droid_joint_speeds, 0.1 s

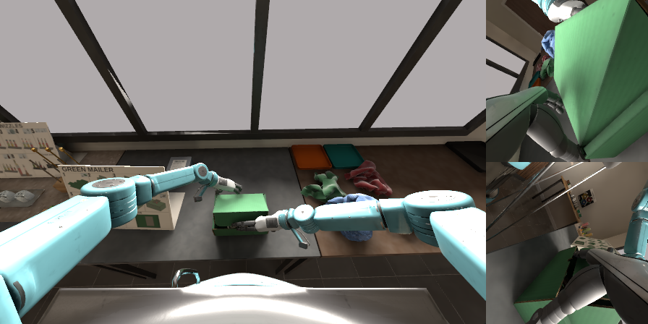R joints 54 36 -113 91 -29 -2 50, 345 -65 926, 39 20 -90, -15 98 15, 96, tips 40 -31 112, 26 136 106, 8 155 100. L joints 55 15 -94 46 114 -32 -83, 493 71 918, 17 1 -98, -8 100 0, 83, tips 15 2 125, 21 -96 126, 4 -95 125. Torso joints 544. Base. Head 0 49. Camera 95 0 1599, 66 0 -75, 0 -100 0

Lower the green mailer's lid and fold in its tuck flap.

[0.00, 0.00, 0.00, 0.00, 0.00, 0.00, 0.00, 0.00, 0.000, 0.000, 0.000, 0.000, 0.000, 0.000, -0.031, -0.023, 0.025, 0.00, 0.00, 0.00, 0.00, 0.00, 0.00, 0.00, 0.14, 0.000, 0.000, 0.000, 0.000, 0.000, 0.000, 0.000, 0.000, 0.000, 0.000, 0.000, 0.000, 0.00, 0.00, 0.00]
